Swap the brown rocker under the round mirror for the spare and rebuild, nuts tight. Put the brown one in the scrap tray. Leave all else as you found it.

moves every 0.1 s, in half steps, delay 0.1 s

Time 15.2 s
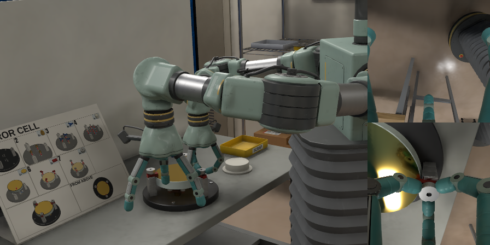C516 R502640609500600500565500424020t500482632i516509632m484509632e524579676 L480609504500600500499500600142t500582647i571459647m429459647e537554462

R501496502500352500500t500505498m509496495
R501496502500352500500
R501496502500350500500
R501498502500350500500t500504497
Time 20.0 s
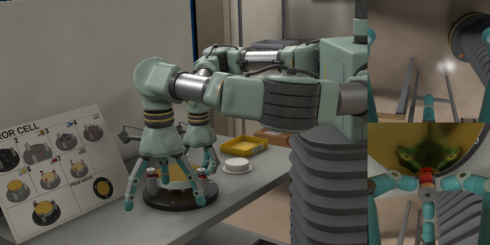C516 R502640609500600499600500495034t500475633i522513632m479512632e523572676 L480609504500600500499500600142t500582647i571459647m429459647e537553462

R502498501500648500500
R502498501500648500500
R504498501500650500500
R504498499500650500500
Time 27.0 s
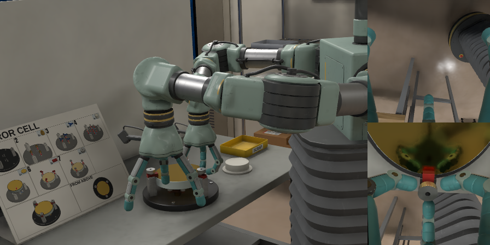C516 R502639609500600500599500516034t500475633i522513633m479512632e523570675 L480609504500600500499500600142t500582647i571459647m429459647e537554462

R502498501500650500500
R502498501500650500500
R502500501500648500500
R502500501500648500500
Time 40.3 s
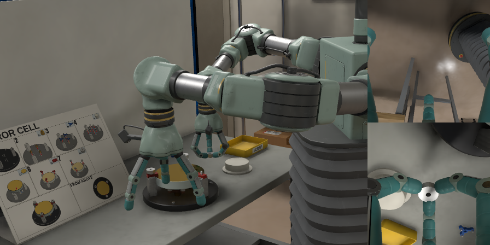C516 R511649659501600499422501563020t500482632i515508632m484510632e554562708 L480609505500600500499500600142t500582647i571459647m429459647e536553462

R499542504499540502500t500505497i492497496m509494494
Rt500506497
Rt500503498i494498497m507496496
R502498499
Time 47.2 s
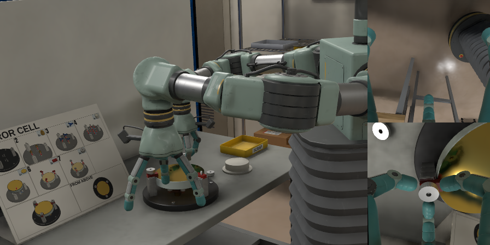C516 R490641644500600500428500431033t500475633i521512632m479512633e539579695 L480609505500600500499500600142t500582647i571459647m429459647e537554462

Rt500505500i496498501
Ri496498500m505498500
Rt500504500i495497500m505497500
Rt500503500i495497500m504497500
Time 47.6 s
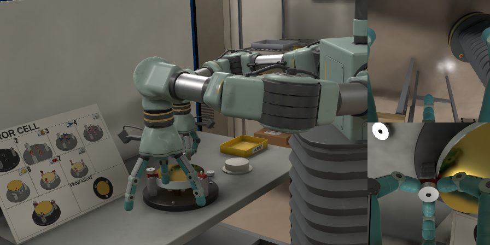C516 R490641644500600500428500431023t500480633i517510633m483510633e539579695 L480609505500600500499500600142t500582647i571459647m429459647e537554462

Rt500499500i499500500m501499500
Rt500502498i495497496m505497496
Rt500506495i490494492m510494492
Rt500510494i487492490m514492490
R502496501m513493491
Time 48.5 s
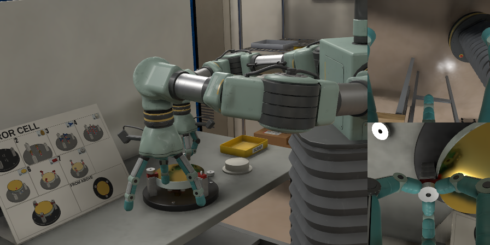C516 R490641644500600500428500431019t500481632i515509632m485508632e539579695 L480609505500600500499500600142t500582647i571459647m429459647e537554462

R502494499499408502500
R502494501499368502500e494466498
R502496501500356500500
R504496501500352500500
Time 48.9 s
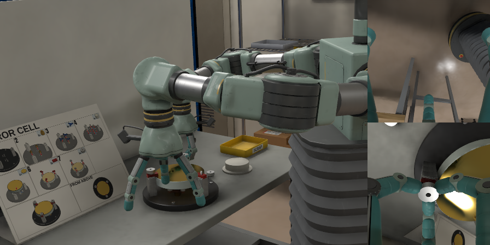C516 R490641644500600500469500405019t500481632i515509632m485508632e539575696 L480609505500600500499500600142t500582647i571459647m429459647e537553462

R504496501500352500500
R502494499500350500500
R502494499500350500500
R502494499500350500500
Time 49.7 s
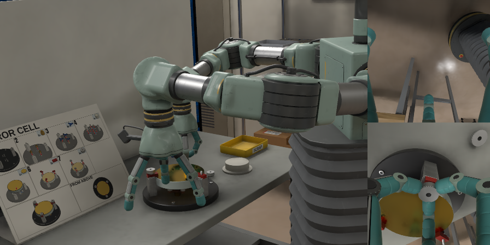C516 R491641644500600500598500478019t500482632i516509632m485509632e538567695 L480609505500600500499500600142t500582647i571459647m429459647e536553462

R500494500500352500500
R500494500500350500500
R500494500499350502500
R498494499499350502500
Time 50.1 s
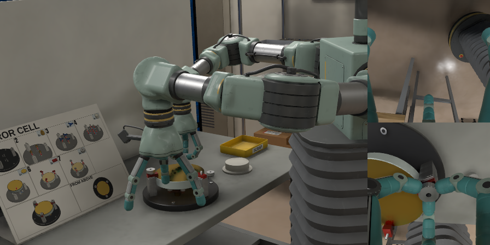C516 R491641644500600500582500558019t500482632i515509632m485509632e537563694 L480609505500600500499500600142t500582647i571459647m429459647e536553462

R498494499499350502500e493474490
R498494499499350502500
R499494498499350502500
R499494498502350501500
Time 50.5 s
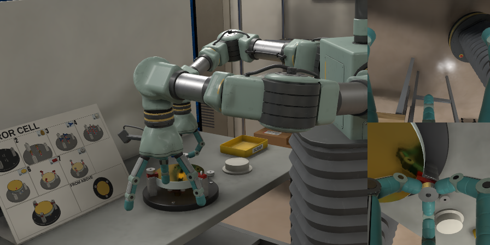C516 R490641644500600499511501599019t500482632i515509632m485508632e537560693 L480609505500600500499500600142t500582647i571459647m429459647e536553462

R501494498502352501500
R501494498502350501500
R501494498500350500500
R501494498500350500500
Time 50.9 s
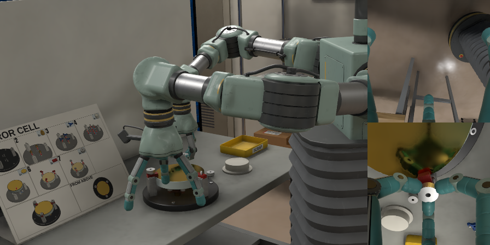C516 R490641644500600500434500575019t500481632i515509632m485508632e536557692 L480609505500600500499500600142t500582647i571459647m429459647e536553462

R501494496500356500500t500506496i492495494m510495494
R501494496499384502500t500502498i497498498m504498498
R503494497500418500500t500499500i500501500m499500500
R502496499500454500500t500498500i502501500m498501500
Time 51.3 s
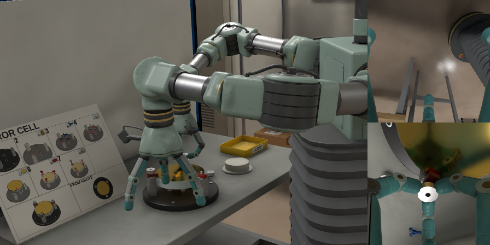C516 R490640644500600500401500510021t500480632i515509632m484508632e536554691 L480609505500600500499500600142t500582647i571459647m429459647e536553462

R502496499t500497500i503502500m498502500
Rt500496499i504502499m498503499
Rt500496499i504502500m496504499
Rt500498500m497503500
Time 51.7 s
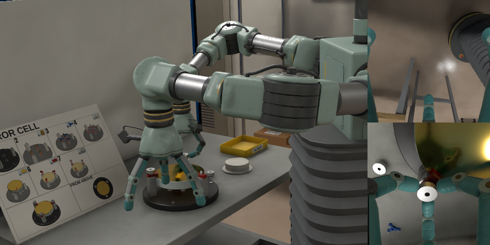C516 R490640644500600500400500496028t500476632i519511632m481510632e536554691 L480609505500600500499500600142t500582647i571459647m429459647e537553462

Ri502501501
Rt500500501
hold
R504498501
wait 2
R504498501500546500500
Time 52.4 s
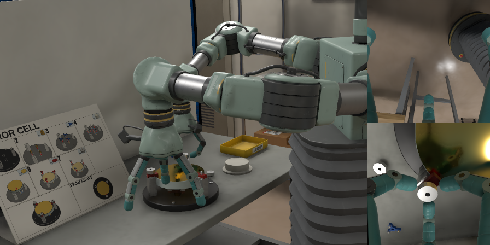C516 R490640644500600500400500496033t500475633i521512632m479513632e536554691 L480609505500600500499500600142t500582647i571459647m429459647e537553462

R504498501500592500500
R504498499500632500500
R502496499500644500500e499512502
R504498499500648500500
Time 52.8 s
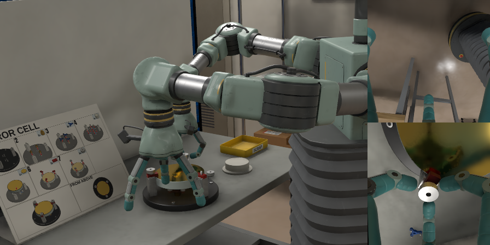C516 R490640644500600500410500543033t500475633i521512632m479513632e536556692 L480609505500600500499500600142t500582647i571459647m429459647e537553462

R502496501500650500500
R504498501500650500500
R502498501500650500500
R502498501500650500500
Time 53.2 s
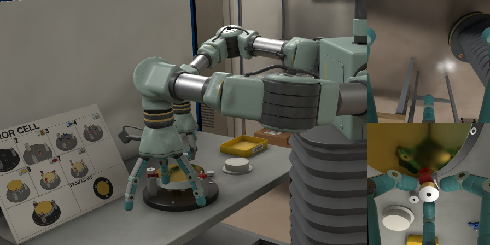C516 R491640644500600500472500596033t500475633i521512632m479513632e537559693 L480609505500600500499500600142t500582647i571459647m429459647e537553462

R502498501500650500500
R504498501500648500500
R504498501500648500500
R502498499500648500500
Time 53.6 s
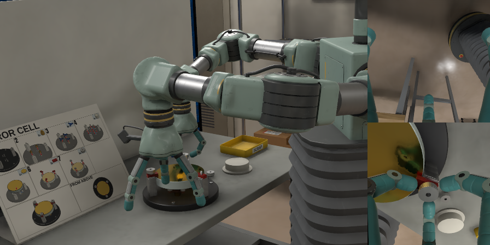C516 R490640644500600499552500585033t500475633i521512632m479513632e538562694 L480609505500600500499500600142t500582647i571459647m429459647e537553462

R502498499500650500500
R502498499500650500500e498518499
R502498499500650500500
R502496499500650500500
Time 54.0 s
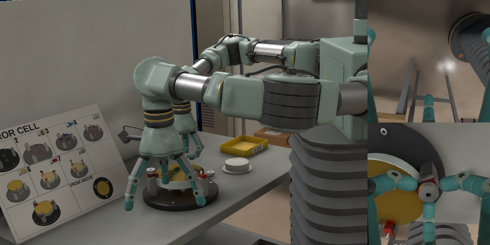C516 R491640644500600499598500518033t500475633i521512632m479513632e538565695 L480609505500600500499500600142t500582647i571459647m429459647e536553462

R502496499500650500500i501500500
R502498499501650498500
R502498501501648498500
R502498501501648498500
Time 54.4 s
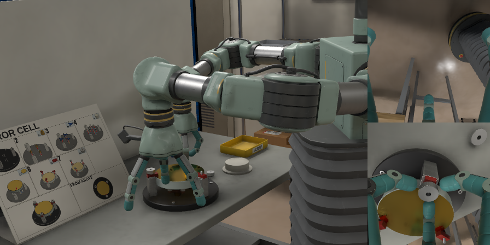C516 R491640644500600500579500439033t500475633i522512632m479513632e538569695 L480609505500600500499500600142t500582647i571459647m429459647e536553462

R502498501500648500500
R502498501500650500500
R502498501500650500500
R502498501500650500500e497526495
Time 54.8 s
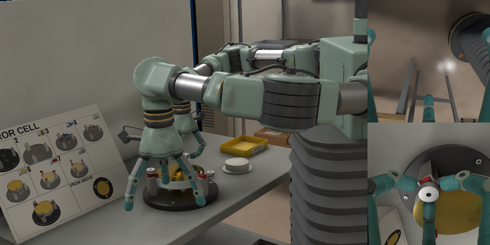C516 R491640644500600500508500400033t500475633i522512632m479513632e539574696 L480609505500600500499500600142t500582647i571459647m429459647e536553462

R502498501500644500500t500504500i496498500m503498500
R500498500500616500500t500505500m504497500
R502496499500582500500t500505500i496498500
R501496498500546500500t500504500i496498500m504497500
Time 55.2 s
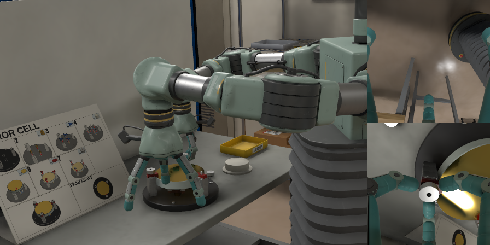C516 R490640644500600500438500422027t500479633i519511633m481511632e539578696 L480609505500600500499500600142t500582647i571459647m429459647e537553462

Rt500503500i496498500m504498500
R502498501t500498500i496498500m504498500
R502498501t500500499i498499499m501499499
Rt500503498i495498497m504498497
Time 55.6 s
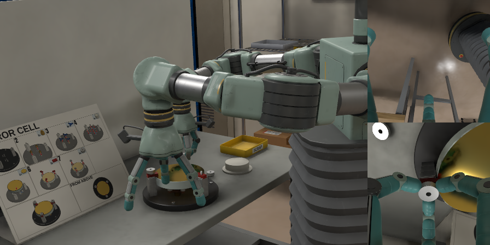C516 R490640644500600500427500431022t500480633i517509633m484509633e539578696 L480609505500600500499500600142t500582647i571459647m429459647e536553462

Rt500506496i492496494m507496494
R502498501500474500500t500507496i491495493m509495494
R502496501500430500500i491495494
R502496501499388502500t500505498
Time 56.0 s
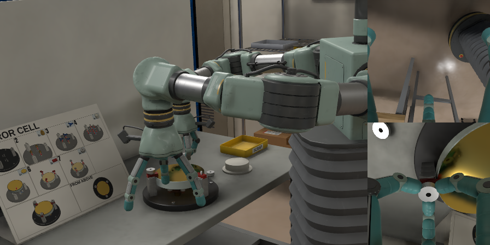C516 R490641644500600500437500423019t500481631i516509632m485508631e539577695 L480609505500600500499500600142t500582647i571459647m429459647e536553462

R502496501499362502500i492495495m508496496
R502496501499354502500
R504496501500352500500
R502496501500352500500e493466496
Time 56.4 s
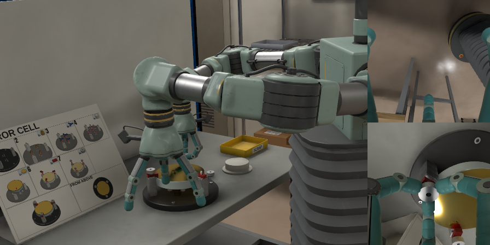C516 R490640644500600500510500400019t500482632i516509632m485508632e539574696 L480609504500600500499500600142t500582647i571459647m429459647e537553462

R502496501500350500500
R502496501500350500500
R502496501499350502500
R502496501499350502500
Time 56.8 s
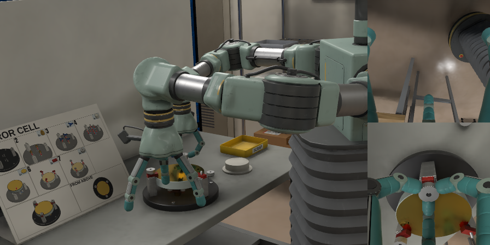C516 R490640644500600500580500440019t500482632i516509632m485508632e538568695 L480609504500600500499500600142t500582647i571459647m429459647e537554462

R502496501499350502500
R502496501500350500500
R500494500502352501500
R500494500500352500500
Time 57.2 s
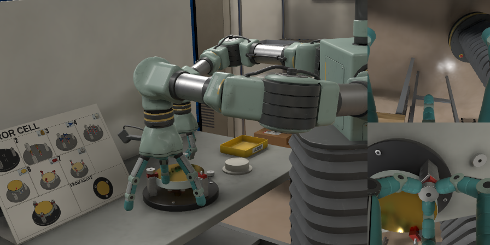C516 R491640644500600500598500520019t500482632i516509632m485508632e538565695 L480609505500600500499500600142t500582647i571459647m429459647e536554462

R500496500499350502500t500505497m509497494
R501496498499350502500
R502496499499350502500
R502496501499350502500e493474490
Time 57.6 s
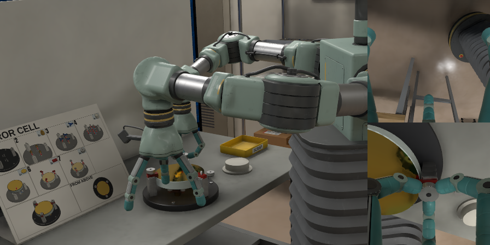C516 R491640644500600500551500586019t500482632i515509632m485509632e537562694 L480609505500600500499500600142t500582647i571459647m429459647e536554462

R502496499500350500500
R502496499500350500500
R502496499500350500500
R502496499500350500500
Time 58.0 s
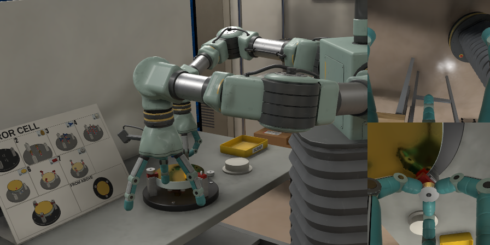C516 R491640644500600500470500595019t500482632i516509632m485509632e537558693 L480609505500600500499500600142t500582647i571459647m429459647e536553462

R502496499500350500500
R502496499499350502500
R502496499499350502500
R502496499499368502500t500502499i496498498m505498498
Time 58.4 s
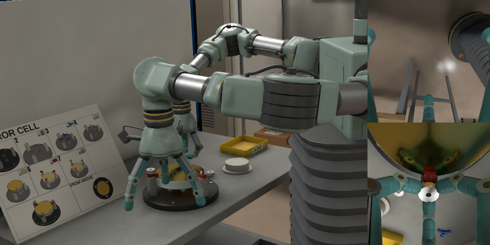C516 R490640644500600499409500542019t500482632i516509632m485509632e537555692 L480609505500600500499500600142t500582647i571459647m429459647e536554462

R504496499502400501500t500501500i499500500m501500500
R504496499502438501500t500498500i501501500m499501500
Rt500497500i502501500m498501500
R502498499500488500500t500496499i504501499m497502499
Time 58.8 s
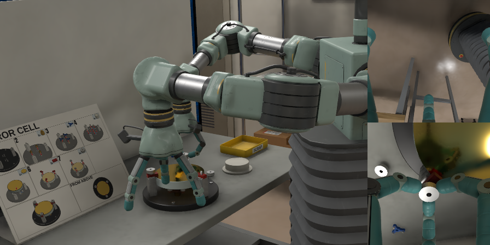C516 R491640644500600500400500497023t500480632i517511632m483510632e536554692 L480609505500600500499500600142t500582647i571459647m429459647e537553462

Rt500496500i505502500m496503500
Rt500497500m496503500
Rt500498501
R504498501500508500500m499500500
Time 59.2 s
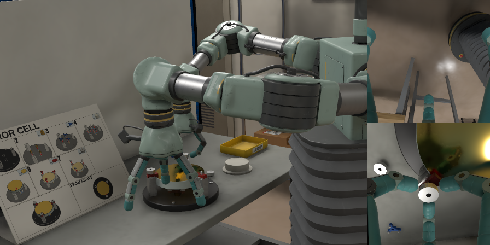C516 R491640644500600500400500496033t500476632i521513632m479513632e536554692 L480609505500600500499500600142t500582647i571459647m429459647e537553462

R504498501500546500500
R504498501500592500500
R502498501500628500500
R502498501500644500500
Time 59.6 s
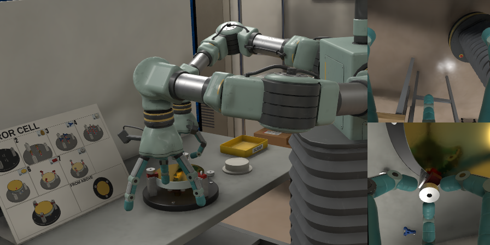C516 R491640644500600500406500534033t500475633i522513632m479512632e537555692 L480609505500600500499500600142t500582647i571459647m429459647e537553462

R502498501500648500500e496514499
R502498501498648499500
R502496501500648500500
R502496501500650500500
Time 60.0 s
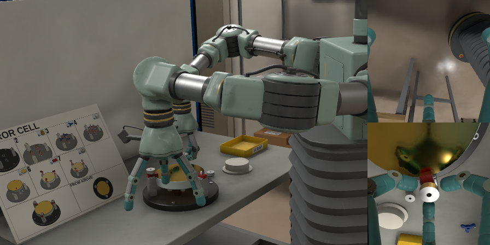C516 R491640644500600500461500592033t500475633i522513632m479512632e537558693 L480609505500600500499500600142t500582647i571459647m429459647e536553462

R504496501500650500500
R502496501500650500500
R502498499500650500500
R501498498500650500500
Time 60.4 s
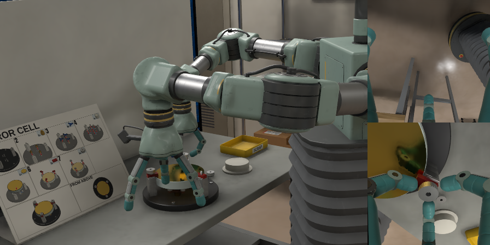C516 R491640644500600500543500590033t500475633i522513632m479512632e537561694 L480609505500600500499500600142t500582647i571459647m429459647e537553462

R501498498500648500500
R502498499500648500500
R504498499500648500500
R504496499500650500500e498516499
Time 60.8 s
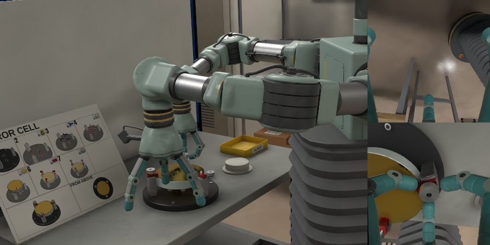C516 R490640644500600500596500529033t500475633i522513632m479512632e538565695 L480609505500600500499500600142t500582647i571459647m429459647e537553462

R504496501500650500500
R502496501500650500500
R502498501500650500500
R502498501500650500500
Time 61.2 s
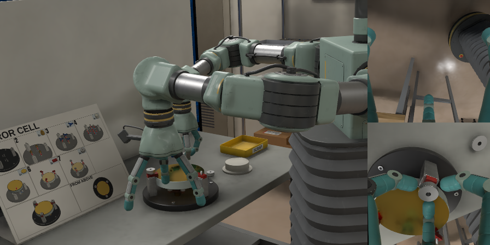C516 R491640644500600500585500448033t500475633i522513632m479512632e538568695 L480609505500600500499500600142t500582647i571459647m429459647e536553462

R502498501500650500500
R502498501500648500500
R502498501500648500500
R502498501500650500500
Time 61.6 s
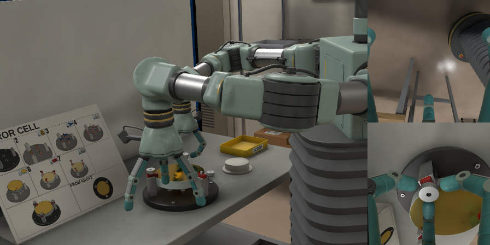C516 R491640644500600500519500402033t500475633i522513632m479512632e539572696 L480609505500600500499500600142t500582647i571459647m429459647e536553462

R502496501500650500500
R502496501500644500500t500505500i497498500m503498500e497524495
R502496501500616500500i496497500m504498500
R502498499500582500500t500505500m504498500
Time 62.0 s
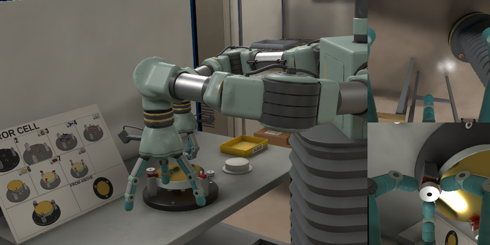C516 R490640645500600500443500418028t500479633i520511633m481511632e539576696 L480609505500600500499500600142t500582647i571459647m429459647e536553462

R502498499500544500500t500503500i496497500m504498500
R502498499500520500500t500503500i496498500m504498500
Rt500498500i500501500m504498500
Rt500501498i497499498m502498498
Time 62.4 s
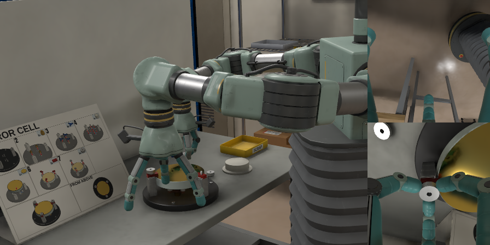C516 R490640645500600500428500431022t500481633i518509633m484510633e539577696 L480609505500600500499500600142t500582647i571459647m429459647e536553462

Rt500503497i493497496m505497496
Ri493497496m505497496
R504496499500476500500t500502499i495498498m503498498
R504496501499430502500t500502499i495498497m504498498
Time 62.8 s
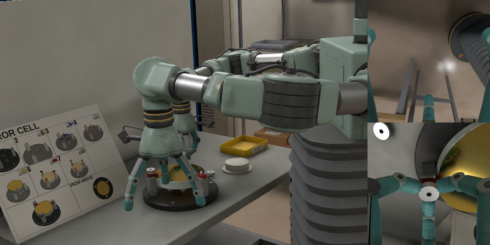C516 R490640644500600500429500429021t500481632i517509632m484509632e539577696 L480609505500600500499500600142t500582647i571459647m429459647e536553462

R504496501499388502500t500503499i494497497m505497497
R502498501500362500500m506498497
R502498501500354500500
R502498501500352500500t500503498i494495496m508497496
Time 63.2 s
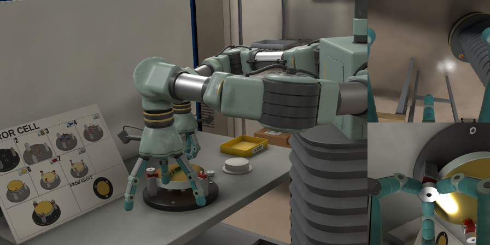C516 R490640644500600500489500401021t500482632i516510632m484508632e539574696 L480609505500600500499500600142t500582647i571459647m429459647e537553462

R502498501500352500500t500504497i493495495m509497495
R502498499500350500500i493494495
R504498499500350500500t500504498e492472493
R504496499499350502500
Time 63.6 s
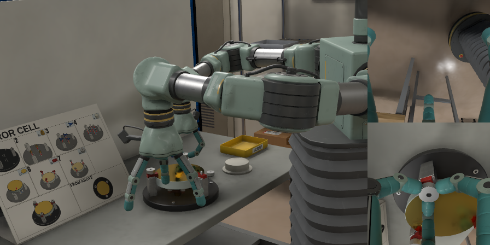C516 R490640644500600500566500425020t500482631i516509632m484508631e538570695 L480609505500600500499500600142t500582647i571459647m429459647e537553462

R504496499499350502500
R502496499499350502500
R502496499500350500500
R502496501500352500500
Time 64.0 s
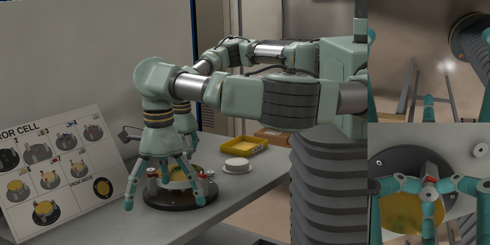C516 R491640644500600500600500499020t500482631i516509632m484508631e538566695 L480609505500600500499500600142t500582647i571459647m429459647e536553462

R502496501500352500500
R502496501499352502500
R502498501499350502500
R502498501499350502500
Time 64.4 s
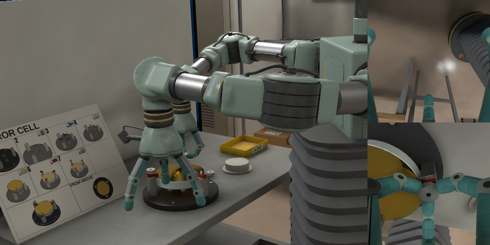C516 R491640644500600499568500573020t500482631i516509632m484508631e538562694 L480609505500600500499500600142t500582647i571459647m429459647e536553462

R502498501500350500500e491474487
R501496498502350501500
R501496498502350501500
R502496499500350500500
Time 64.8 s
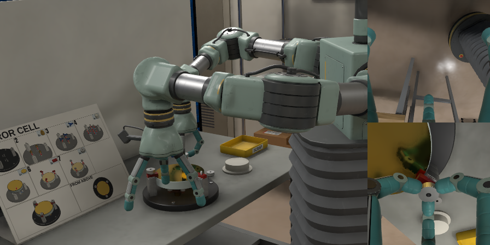C516 R491640644500600500491500600020t500482631i516509632m484508631e537558693 L480609505500600500499500600142t500582647i571459647m429459647e536554462

R502496499500350500500
R502496499500350500500m508498496
R502496499499350502500
R504498499500350500500
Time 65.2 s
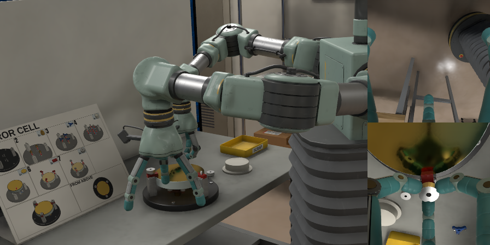C516 R490640644500600500420500560020t500482631i516509632m484508632e537555692 L480609505500600500499500600142t500582647i571459647m429459647e536554462

R504498499500368500500t500502499i497497498m504499498
R504498499500400500500t500499500i499500500m500499500
R502496499500438500500t500498500i501501500m499500500
Rt500497500i502501500m498501500
